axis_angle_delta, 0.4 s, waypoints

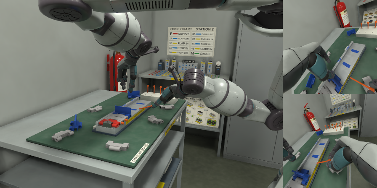R 539 15 105, 62 38 -68, 44 -89 -9, 0, tips 21 44 153, 24 71 155, 9 55 79. L 657 100 183, 2 -2 -100, -99 10 -2, 21, tips 21 -29 154, 22 -87 155, 9 -54 93. Base. Camera -131 793 424, 68 -69 -25, -71 -71 2

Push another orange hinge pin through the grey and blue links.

right position: -4.3 8.2 -4.0; rotation: 0.67 -0.60 -0.44 22.1; thumb: 0.1 0.9 -0.3; index: 0.2 -0.9 -0.3; middle: 0.0 0.0 0.0
left position: 0.0 -0.3 0.1; rotation: 0.20 -0.01 0.98 2.5; gripper: 2.1; thumb: 0.0 0.0 0.0; index: 0.0 -0.1 0.0; middle: 0.0 0.0 0.0
base: 0.0 0.0 0.0
